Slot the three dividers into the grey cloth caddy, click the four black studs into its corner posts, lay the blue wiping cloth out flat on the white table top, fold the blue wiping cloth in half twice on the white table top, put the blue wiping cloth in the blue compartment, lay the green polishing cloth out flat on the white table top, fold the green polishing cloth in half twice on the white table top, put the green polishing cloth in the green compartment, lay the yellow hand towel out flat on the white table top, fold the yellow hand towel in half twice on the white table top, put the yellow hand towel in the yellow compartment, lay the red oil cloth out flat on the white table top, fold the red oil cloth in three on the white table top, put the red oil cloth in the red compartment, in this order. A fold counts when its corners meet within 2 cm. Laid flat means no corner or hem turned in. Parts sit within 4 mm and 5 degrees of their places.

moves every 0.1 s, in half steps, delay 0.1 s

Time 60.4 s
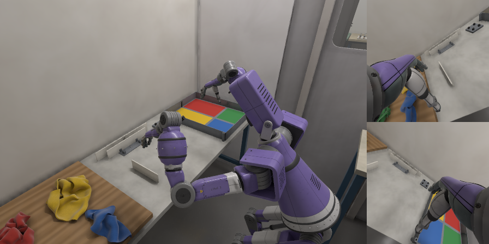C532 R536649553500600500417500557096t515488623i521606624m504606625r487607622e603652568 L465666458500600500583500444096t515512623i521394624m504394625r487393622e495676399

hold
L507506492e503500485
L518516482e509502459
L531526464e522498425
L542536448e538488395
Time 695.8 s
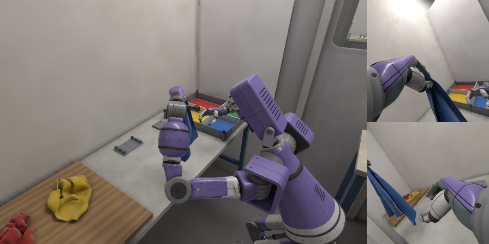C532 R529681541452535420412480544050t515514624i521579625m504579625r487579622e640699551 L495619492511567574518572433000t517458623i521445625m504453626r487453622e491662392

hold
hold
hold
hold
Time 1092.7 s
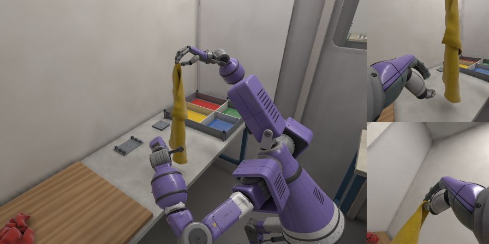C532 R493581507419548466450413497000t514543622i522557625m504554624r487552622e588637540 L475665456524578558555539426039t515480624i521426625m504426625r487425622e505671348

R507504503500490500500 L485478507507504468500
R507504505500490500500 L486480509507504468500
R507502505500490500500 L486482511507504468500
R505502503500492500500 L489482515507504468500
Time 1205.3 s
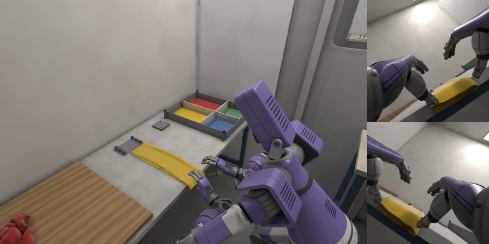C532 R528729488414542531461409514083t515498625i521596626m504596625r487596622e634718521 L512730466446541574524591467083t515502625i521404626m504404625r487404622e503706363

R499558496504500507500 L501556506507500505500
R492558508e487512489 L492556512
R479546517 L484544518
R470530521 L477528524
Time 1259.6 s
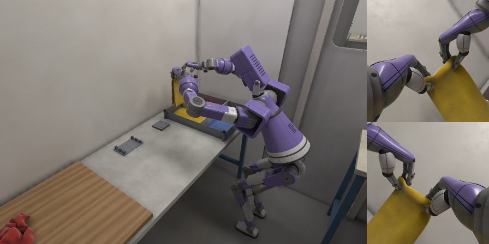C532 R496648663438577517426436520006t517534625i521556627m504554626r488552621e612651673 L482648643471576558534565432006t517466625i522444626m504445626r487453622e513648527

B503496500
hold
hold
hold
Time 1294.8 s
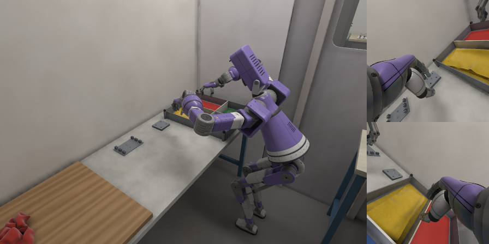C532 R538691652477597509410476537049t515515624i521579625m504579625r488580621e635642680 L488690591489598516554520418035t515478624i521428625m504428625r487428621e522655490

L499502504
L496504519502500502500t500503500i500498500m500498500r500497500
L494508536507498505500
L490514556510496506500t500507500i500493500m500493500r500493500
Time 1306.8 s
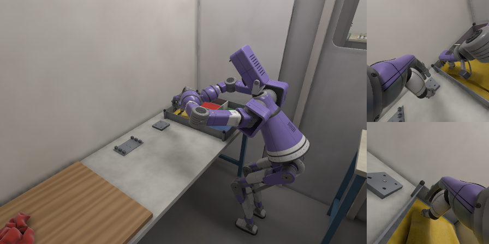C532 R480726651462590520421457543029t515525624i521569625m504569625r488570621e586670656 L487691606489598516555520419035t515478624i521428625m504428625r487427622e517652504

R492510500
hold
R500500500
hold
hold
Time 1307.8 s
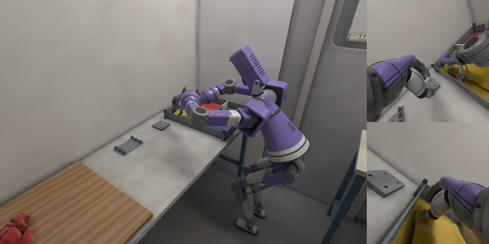C532 R478729651462590520421457543030t515524624i521569625m504569625r488570621e584673654 L487691606489598516555520419035t515478624i521428625m504428625r487427622e517652504

R500518498e497506495
R500514498
R500508500
hold
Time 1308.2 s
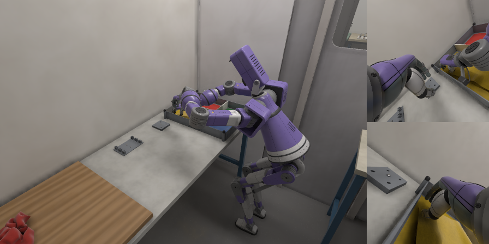C532 R478733650462590520421457543030t515525624i521569625m504569625r488570621e584675653 L487691606489598516555520419035t515478624i521428625m504428625r487427622e517653504

R498504500
hold
hold
R499502504t501498500
R498502509
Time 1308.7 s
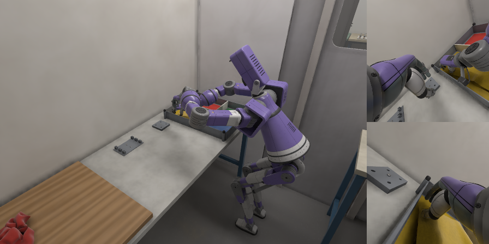C532 R478733650462590520421457543029t514525624i521569625m504569625r488570621e584675653 L487691606489598516555520419035t515478624i521428625m504428625r487427622e517653504

R497502515
R496502517
R496502519
R498502519
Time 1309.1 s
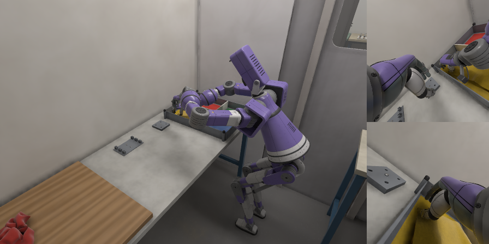C532 R477733652462590520421457543031t517523624i521569625m504569625r488570621e584675653 L487691606489598516555520419035t515478624i521428625m504428625r487427622e517653504

R498502519
R496502519t497501501
R496502519
R495500515
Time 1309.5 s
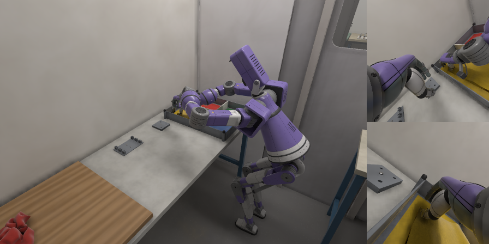C532 R477733656462590520421457543031t517523624i521569625m504569625r488570621e584676653 L487691606489598516555520419035t515478624i521428625m504428625r487427622e517653504

R494500512t497500500
R495500505
hold
hold
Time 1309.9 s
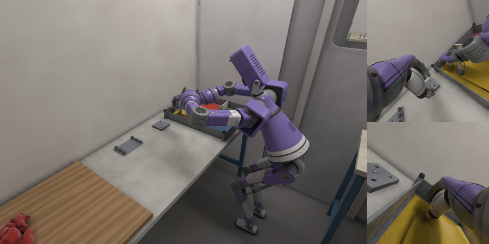C532 R476733658462590520421457543030t514524625i521569625m504569625r488570621e584676653 L487691606489598516555520419035t515478624i521428625m504428625r487427622e517653504

Rt500500499
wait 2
R502500498
R505502497
R507500496t501500500
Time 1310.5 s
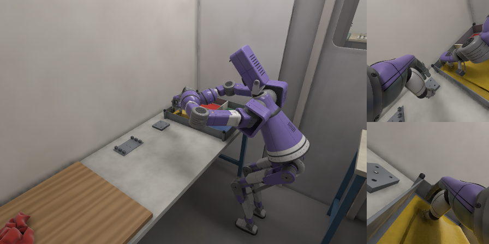C532 R476733658462590520421457543030t514524624i521569625m504569625r488570621e584676653 L487691606489598516555520419035t515478624i521428625m504428625r487427622e517653504

R507500496
hold
hold
hold
R500496500t501499501
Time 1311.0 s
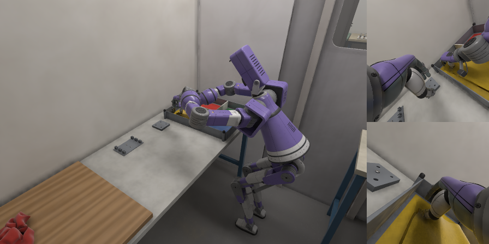C532 R477733658462590520421457543030t515524624i521569625m504569625r488570621e585676654 L487691606489598516555520419035t515478624i521428625m504428625r487427622e517653504

R500490500
R500482500e500482502
R500476500
R502472502t499501499
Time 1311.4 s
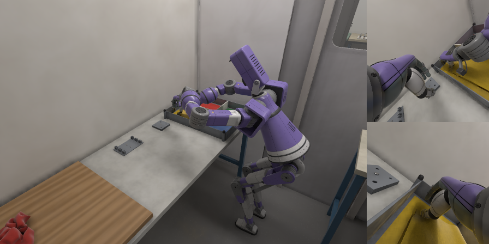C532 R477730657462590520421457543031t516523625i521569625m504569625r488570621e585674655 L487691607489598516555520419035t515478624i521428625m504428625r487427622e517652504

R507472503t499499499i500502500m500502500r500501500
R524458499
R546446494t500497500i500503500m500503500r500502500e538454541
R560440493r500502500
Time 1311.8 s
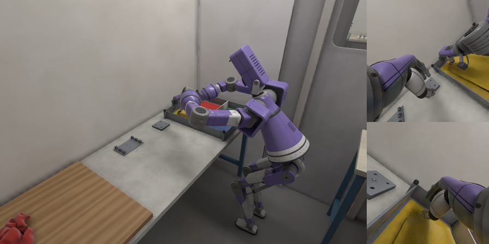C532 R481722657462590520421457543033t515523624i521571625m504571625r488571621e587669658 L487691606489598516555520419035t515478624i521428625m504428625r487427622e517652504

R566442491t500497500i500503500m500503500r500503500
R566448491500498498500t500497500r500503500e549452538
R568450491499498496500t500497500i500502500m500503500r500503500
R570450491496496491500i500502500
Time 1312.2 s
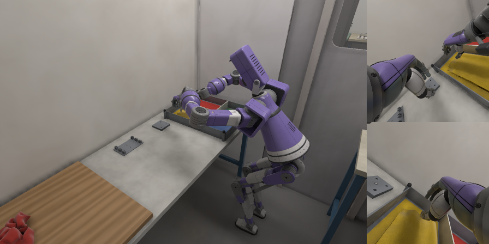C532 R495710656461590520420457542039t515520624i521574625m504574625r488575621e598659667 L487691606489598516555520419035t515478624i521428625m504428625r487427622e517652504

R569452489493494487500t500497500i500503500m500503500r500502500
R572456490493492485500r500502500e556452522
R574458490495492485500t500497500i500502500m500502500r500503500
R575456489493494485500i500502500m500502500
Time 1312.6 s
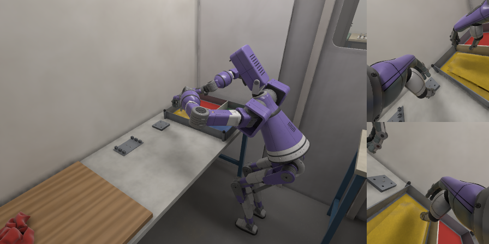C532 R510700653468594515415465540045t515517624i521577625m504577625r488577621e610650673 L487691606489598517555520419035t515478624i521428625m504428625r487427622e517652504

R574458490493494485500t500498500i500502500m500502500r500502500
R562468492495494489500e551470509
R546478496496494491500
R524490499
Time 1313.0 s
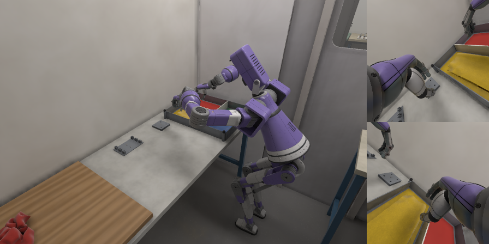C532 R525692651476596510411474538049t515515624i521579625m504579625r488579621e622642676 L487691606489598516555520419035t515478624i521428625m504428625r487427622e517652504

hold
hold
hold
R486506503497502495500t500497500i500503500m500502500r500503500
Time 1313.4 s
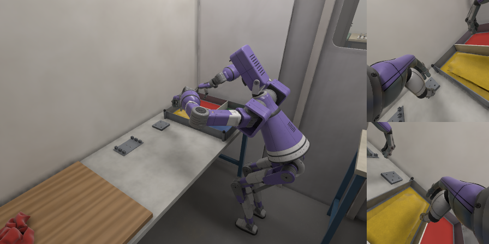C532 R527691651477597509410476537049t515515624i521579625m504579625r488579621e625641677 L487691606489598516555520419035t515478624i521428625m504428625r487427622e517652504

R471516507493506489500
R453528510492508481500t501492500i500508500m500508500r500508500
R440536515488508476500t501498500i500502500m500502500r500502500
R438538516486510474500t500494500i500506500m500506500r500506500
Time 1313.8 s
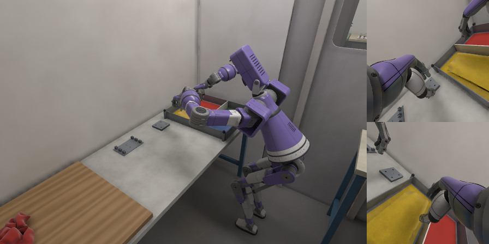C532 R520696653488599504410487542060t515510624i521585626m504584625r488585622e618642675 L487691606489598516555520419035t515478624i521428625m504428625r487427622e517652504

R440538515486510474500t500498500i500501500m500502500r500502500e424516462
R442540515488510476500t500493500i500507500m500507500r500507500
R440542517488510476500t500498500i500501500m500502500r500501500
R444546517488510476500t500493500i500506500m500506500r500506500
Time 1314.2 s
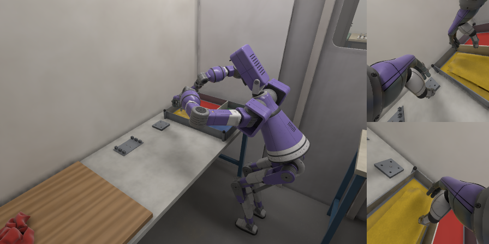C532 R508704656508600494413510549069t515505624i521589626m504589625r488590622e601646666 L487691606489598516555520419035t515478624i521428625m504428625r487427622e517652504

R450544515489510480500t500490500i500510500m500510500r500510500
R461540511493506487500t500485499i500515499m500515500r500512500
R473534508t500488499m500513500r500512500
R477534507i500506499m500507500r500507500
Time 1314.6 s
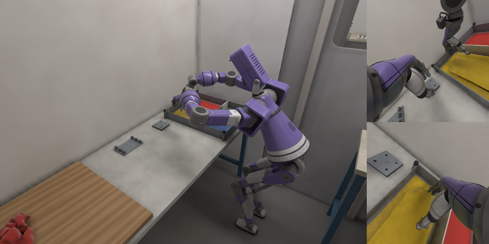C532 R498714658521597486418525552096t515492624i521603625m504602625r488601622e585656653 L487691606489598516555520419035t515478624i521428625m504428625r487427622e517652504

R479536507r500504500
R481538506
R483534506
R486530503
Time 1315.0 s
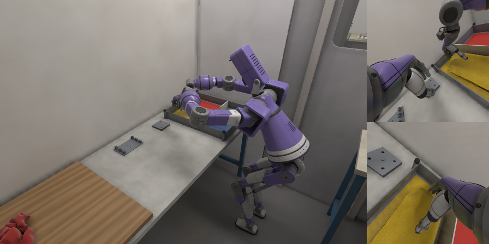C532 R494721659521597486418525552096t515488623i521604625m504606625r487607622e580663647 L487691606489598516555520419035t515478624i521428625m504428625r487427622e517652504

R492524502
R496512501
hold
hold
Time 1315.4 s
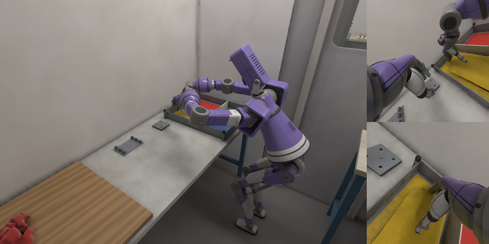C532 R493725659520597486418524552096t515488623i521604625m504606625r487607622e577667643 L487691607489598516555520419035t515478624i521428625m504428625r487427622e517652504

hold
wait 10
R498504500
R498508500
R498512500e500516500
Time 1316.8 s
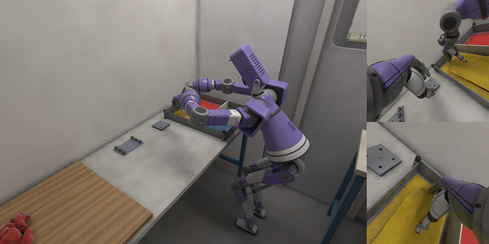C532 R492726659520597487418524552096t515488623i521604625m504606625r487607622e577667642 L487691606489598516555520419035t515478624i521428625m504428625r487427622e517652504

R498516502
R498518502
R498516500
R500518500
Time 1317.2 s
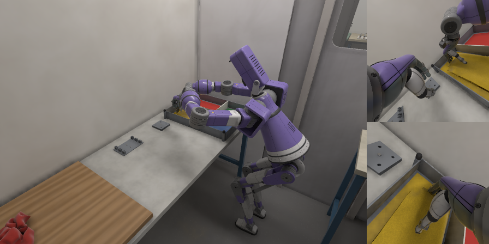C532 R492729660520597486418524552096t515488623i521604625m504606625r487607622e576670641 L487691607489598516555520419035t515478624i521428625m504428625r487427622e517653504

R500518500
R500516500
R500512498
hold
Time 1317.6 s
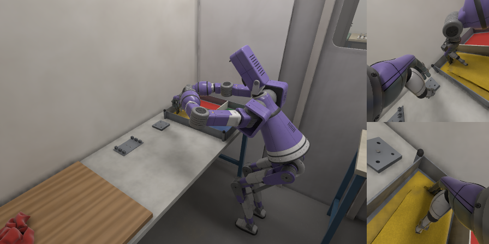C532 R492732660520597487418524552096t515488623i521604625m504606625r487607622e576673641 L487691606489598516555520419035t515478624i521428625m504428625r487427622e517653504

R502506500
Rm501501500
Rm501502500
hold
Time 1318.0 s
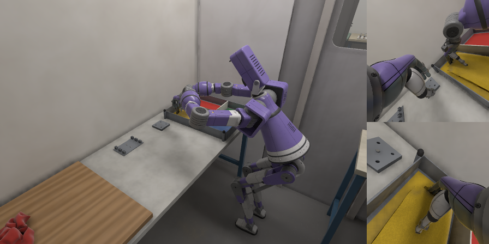C532 R492733660520597487418523552096t515488623i521604625m504605625r487607622e576673641 L487691606489598516555520419035t515478624i521428625m504428625r487427622e517653504

R502506498
R501506496i500503499
R500506492m501503500
R499504486
R500504482i500502499
R501504477i499500500
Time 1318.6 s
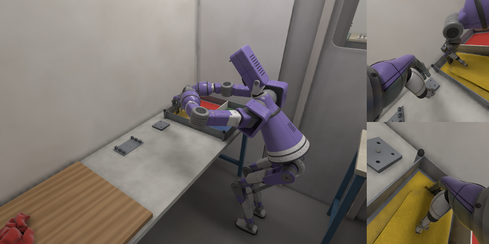C532 R492733659519597487418523553096t515488623i521606624m502606625r487607622e576673641 L487691607489598516555520419035t515478624i521428625m504428625r487427622e517653504

R502506479i500499500m503501501
R503506479m504499501
R505506476m504497501
R505506476m505495501
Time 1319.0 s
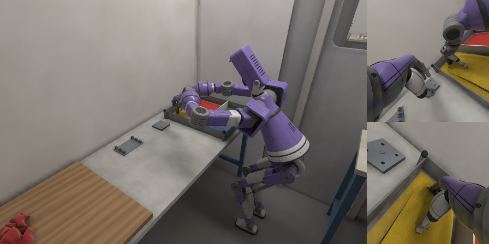C532 R492732656519597488418523553096t515488623i521605624m502611625r487607622e577672643 L487691607489598516555520419035t515478624i521428625m504428625r487427622e517653504

R505504478e506508509
R508504480m504493501
R507506484m503493501
R505504487m502493502
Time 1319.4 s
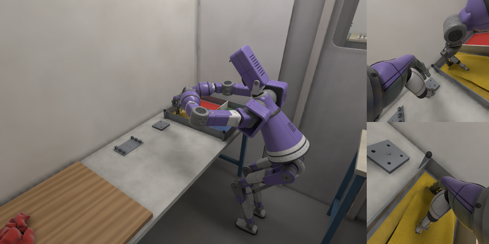C532 R493733652519597488418523553096t515488623i521606624m505610624r487607622e579672646 L487691606489598516555520419035t515478624i521428625m504428625r487427622e517653504

R504504491m502493502
Rm501493502
R503504495
hold
Rm500493501
hold
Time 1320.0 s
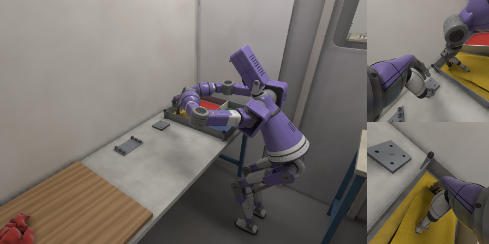C532 R493732650519597487418523552096t515488623i521606624m505606625r487607622e579672646 L487691606489598516555520419035t515478624i521428625m504428625r487427622e517653504

hold
hold
Rm500495501
Rm499495501
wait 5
Rm499496501
hold
hold
R502500500
R502496500
R500492500
R497486503
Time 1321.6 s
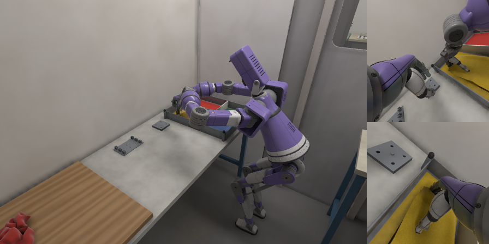C532 R493732650520597487418524552096t515488623i521606624m504604626r487607622e579672646 L487691606489598516555520419035t515478624i521428625m504428625r487427622e517653504

R491484506500500500500m500499500
R486482509m501503499
R484482510t500501501i500499501m501502499r500498500
R486480511t500501500i500500501m500503499r500499500
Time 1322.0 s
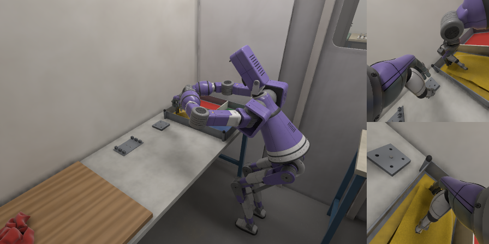C532 R491729651520597487418524552096t515488623i521606624m504603626r487607622e577671643 L487691607489598516555520419035t515478624i521428625m504428625r487427622e517653504

R488474511t500503501i500497501m500498500r500497500
R496458509
R502444508t500505501m500497500
R512438510t500502501i500501500m500499500r500496500
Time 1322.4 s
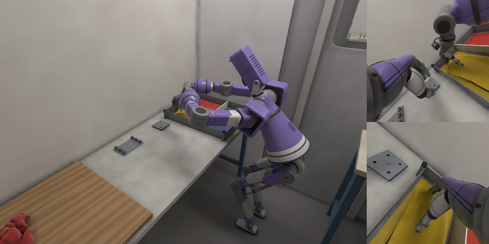C532 R489722653520597486418524552096t515490624i521600626m504603625r488604622e574668636 L487691606489598516555520419035t515478624i521428625m504428625r487427622e517653504

R522440505500500502500t500506501i500501499m500499500r500495500
R529450502504498507500t500502500i500503499m500498500r500499500
R536466498507496511500t500504500i500497499m500495500r500496500
R542472497507494513500t500503500i500496500m500495500r500496500
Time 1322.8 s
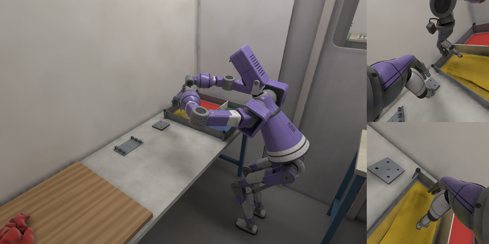C532 R493710655517598488417521552090t515496625i521600626m504602625r488600622e580661648 L487691607489598516555520419035t515478624i521428625m504428625r487427622e517653504

R548470495508492517500t500504500i500490500m500495500
R562464492509492521500t500504500i500495500m500495500r500496500
R574460490511490522500t500508500i500492500m500491500r500491500
R574462490512490524500t500503500i500496500m500495500r500495500
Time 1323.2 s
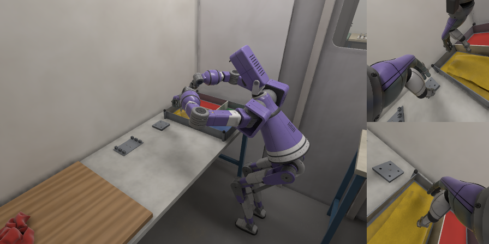C532 R503703654504600496413506548079t515500625i521592626m504595625r488595622e596657665 L487691606489598517555520419035t515478624i521428625m504428625r487427622e517653504

R572464490512490524500t500507500i500491500m500492500r500493500
R575464489512490524500t500508500i500496500r500495500
R572468490511490520500t500510500i500496500m500495500
R556474492507492515500t500502500i500496500m500495500r500495500
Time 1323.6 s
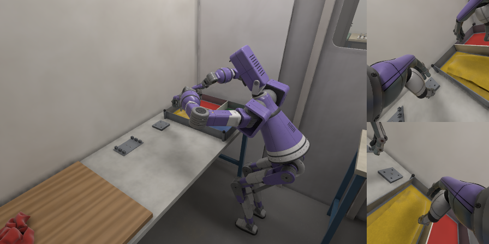C532 R519695652485599505410484541062t515508625i521584626m504586625r488587622e615655677 L487691606489598517555520419035t515478624i521428625m504428625r487427622e517653504

R533484493504496509500t500502500m500495500r500495500
Rt500500499i500499500m500499500
R502500500t500507499i500497500m500499500
Rt500502500i500499500m500498500
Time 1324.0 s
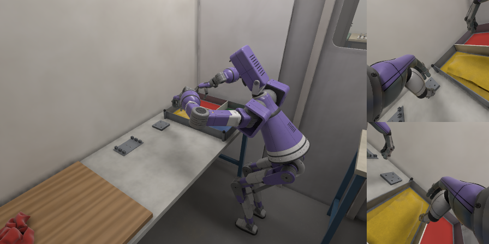C532 R527690651477597509411475537054t515512625i521581626m504581625r488581622e623655680 L487691606489598516555520419035t515478624i521428625m504428625r487427622e517653504

Rt500505500i500496500m500497500
Rt500498500i501500500m500498500
hold
Ri500501500 B500501500
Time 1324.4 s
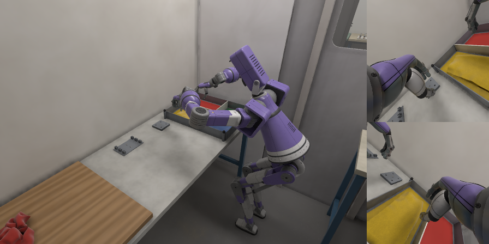C532 R527691651477597509411476538048t515516624i521578626m504579625r488580622e623655680 L487691606489598516555520419035t515478624i521428625m504428625r487427622e517653504

Rt500499500 B500503500
B500504500
B499506500
B499508500
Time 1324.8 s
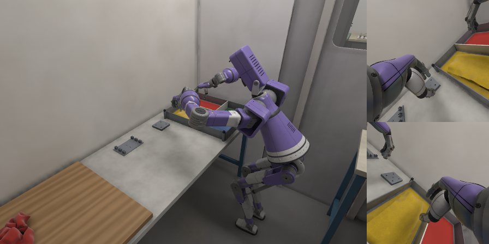C532 R526691650477597509411476537050t515514624i521579626m504579625r488580622e623655679 L486691605489598516555520419035t515478624i521428625m504428625r487427622e516653503

B499510500
B499511500
B499513500
B499515500
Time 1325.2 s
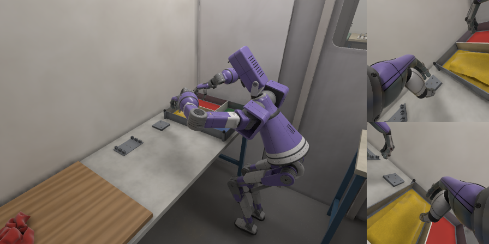C532 R524691646477597509411476537050t515514624i521579626m504579625r488580622e620655676 L484691602489598516555520419035t515478624i521428625m504428625r487427622e514653500

B499516500
B499518500
B499519500
B499521500
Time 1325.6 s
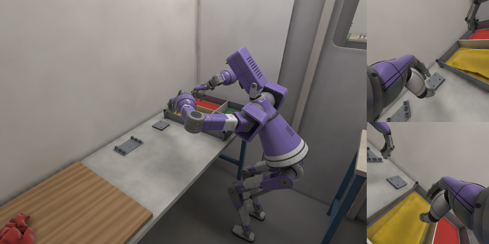C532 R520691640477597509411476537050t515514624i521579626m504579625r488580622e617655670 L480691595489598516555520419035t515478624i521428625m504428625r487427622e510653494

B499522500
B498524500
B498526500
B498527500
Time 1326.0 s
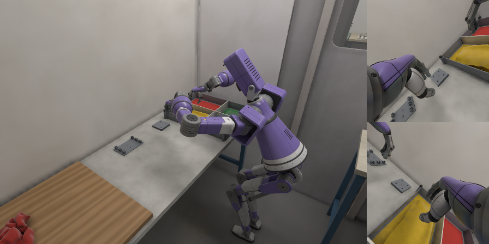C532 R514691632477597509411476537050t515514624i521579626m504579625r488580622e611655662 L475691587489598516555520419035t515478624i521428625m504428625r487427622e505653486

B498528500
B498530500
B498530500
B498531500
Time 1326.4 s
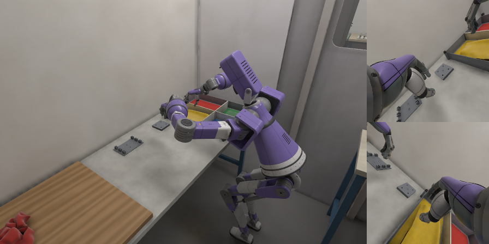C532 R507691621477597509411476537050t515514624i521579626m504579625r488580622e605655651 L468691576489598516555520419035t515478624i521428625m504428625r487427622e498653475

B498532500
B498534500
B497535500
B497536500
